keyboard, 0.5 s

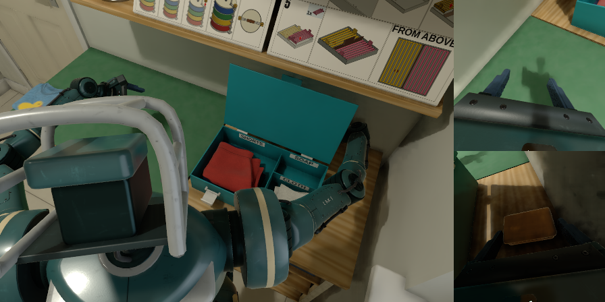R 302 895 713, -68 59 44, 54 -1 84, 110. L -300 769 757, 60 69 41, 11 44 -89, 77. Base. Camera 1679, 1 82 58, 100 -1 0

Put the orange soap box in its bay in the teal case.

R> a3 w3
